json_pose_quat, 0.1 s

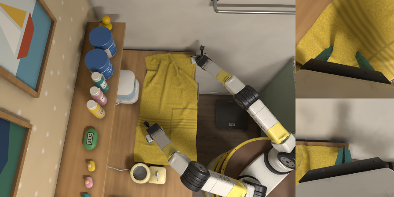R 923 -265 898, 54 -30 -79, -48 -88 0, 4. L 664 324 894, 5 -1 -100, -21 -98 0, 87. Camera 387 450 2526, 30 -15 -94, -64 -76 -8
{"right": {"position": [0.923, -0.265, 0.898], "rotation": [0.082, 0.915, -0.236, 0.317], "gripper": 0.004}, "left": {"position": [0.664, 0.324, 0.894], "rotation": [0.003, 0.994, -0.105, 0.025], "gripper": 0.087}}

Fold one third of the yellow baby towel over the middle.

{"right": {"position": [0.922, -0.265, 0.896], "rotation": [0.082, 0.915, -0.235, 0.318], "gripper": 0.007}, "left": {"position": [0.663, 0.324, 0.892], "rotation": [0.003, 0.994, -0.104, 0.024]}}
